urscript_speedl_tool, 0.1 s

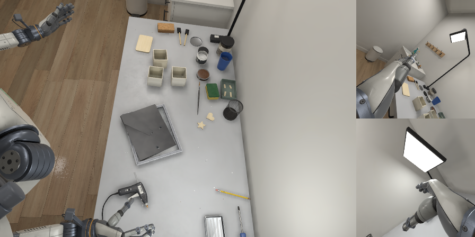R -14 779 44, 79 14 59, 59 -41 -70, 96, tips 15 -12 123, 21 106 124, 4 104 125, -13 106 122, -28 104 102. L -380 757 841, 100 5 3, 2 9 -100, 29, tips 56 -104 75, 27 -143 98, 5 -154 101, -17 -145 97, -39 -122 87. Camera 1821, 12 88 45, 99 -14 0

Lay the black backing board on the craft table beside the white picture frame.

speedl(in_tool([0.000, 0.000, 0.000, 0.00, 0.00, 0.00]), a=5) # right
rq_move(45) # right
set_thumb([0.000, 0.000, 0.000]) # right
set_index([-0.017, 0.000, 0.000]) # right
set_middle([0.010, -0.209, -0.185]) # right
set_ring([0.010, -0.273, -0.168]) # right
set_little([0.030, -0.263, -0.023]) # right
speedl(in_tool([0.000, 0.000, 0.000, 0.00, 0.00, 0.00]), a=5) # left
rq_move(174) # left
set_thumb([0.000, 0.000, 0.000]) # left
set_index([-0.001, -0.006, -0.013]) # left
set_middle([0.000, 0.000, 0.000]) # left
set_ring([0.000, 0.000, 0.000]) # left
set_little([0.000, 0.000, 0.000]) # left
